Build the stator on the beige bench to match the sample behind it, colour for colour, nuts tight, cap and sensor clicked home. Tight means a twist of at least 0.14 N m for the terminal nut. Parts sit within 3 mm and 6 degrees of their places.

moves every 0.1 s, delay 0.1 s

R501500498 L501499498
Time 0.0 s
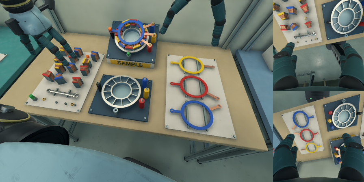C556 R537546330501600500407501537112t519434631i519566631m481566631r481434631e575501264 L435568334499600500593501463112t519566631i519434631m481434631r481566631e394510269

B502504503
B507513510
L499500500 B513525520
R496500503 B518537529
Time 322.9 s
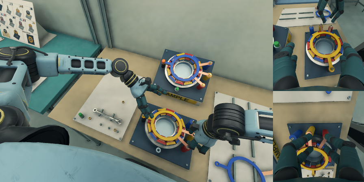C556 R564632281501600503462504408028t519478631i519522631m481522631r481478631e622544244 L525624318571558459450500413112t518566631i519434631m481434631r481566631e417566318

R554509474498500500500e515519430
R551511471e509517432
R549511467e503514432
R545513463
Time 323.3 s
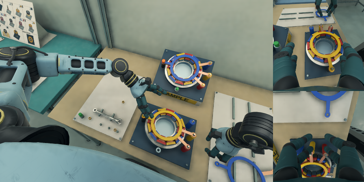C556 R582635273500600502462501408028t519478631i519522631m481522631r481478631e628550217 L525624318571558459450500413112t518566631i519434631m481434631r481566631e417566318

R542515460
R540516459
R538516458
R535515458e483499449
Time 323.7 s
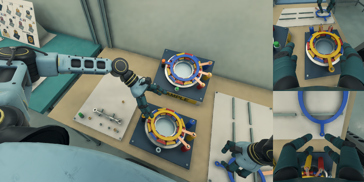C556 R594638263500600502462501408028t519478631i519522631m481522631r481478631e626552201 L525624318571558459450500413112t518566631i519434631m481434631r481566631e417566318

R530514459
R524513462
R518512465
R514511467
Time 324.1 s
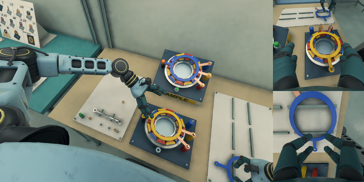C556 R605645250500600501462501408028t519478631i519522631m481522631r481478631e619552183 L525625318570558459450500413112t518566631i519434631m481434631r481566631e417566318

R511511468
R509509471499500500500
R507507476
R504504484
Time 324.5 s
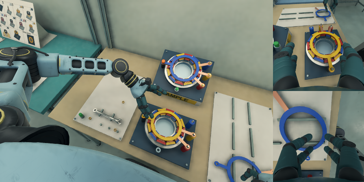C556 R609648241500600501462501408028t519478631i519522631m481522631r481478631e616551177 L525625318570558459450500413112t518566631i519434631m481434631r481566631e417566318

hold
hold
hold
hold
